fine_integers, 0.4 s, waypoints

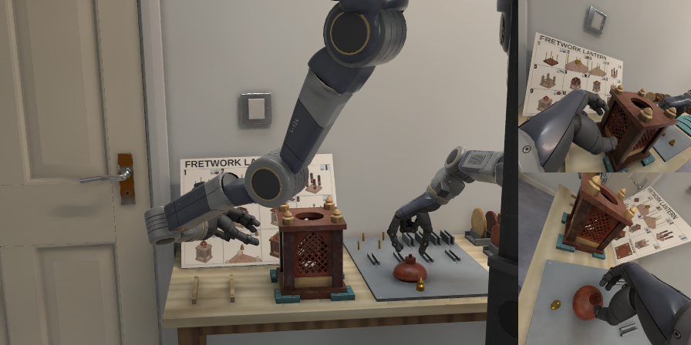R 350 -183 79, 0 0 -100, 86 51 0, 37, tips 14 20 124, 24 73 125, 6 73 125, -10 40 66, -22 39 60. L 501 165 144, -35 -80 -49, -84 51 -22, 51, tips 15 -14 125, 24 -80 126, 6 -80 126, -10 -40 66, -21 -39 59. Base. Camera -661 887 581, 82 -53 -21, -54 -84 -3
35037,-18309,7879,15544,27291,16,3750,1445,2045,12448,2393,7313,12517,605,7276,12511,-975,3994,6645,-2152,3876,5967,50148,16518,14405,9572,-19796,8299,5122,1467,-1370,12474,2417,-7986,12573,586,-7998,12558,-982,-4036,6620,-2117,-3906,5941,0,0,0

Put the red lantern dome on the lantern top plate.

35003,-18165,5496,15541,27233,-13,3804,1457,1988,12449,2391,7344,12515,602,7306,12508,-976,3994,6648,-2120,3884,5911,50166,16571,14389,9572,-19795,8298,5199,1455,-1387,12475,2416,-8006,12574,580,-7992,12549,-987,-4045,6617,-2095,-3902,5939,20,-28,5
